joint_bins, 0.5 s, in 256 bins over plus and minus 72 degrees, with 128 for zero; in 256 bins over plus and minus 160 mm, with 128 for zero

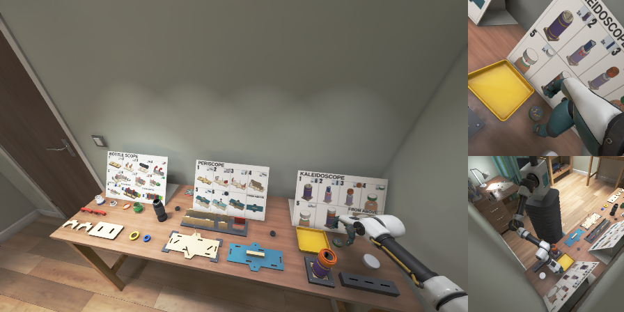R joints -8 58 84 59 -45 0, 397 -574 887, -5 1 -100, 99 -9 -5, 69, tips 15 5 124, 23 89 125, 6 89 125, -10 40 66, -22 39 59. Torso joints 448. Base. Camera 78 -23 1573, 83 -15 -54, -18 -98 0

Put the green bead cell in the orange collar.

132 123 119 131 131 117 184 128 128 128 128 128 128 128 128 128 128 128 128 128 128 128 128 128 128 128
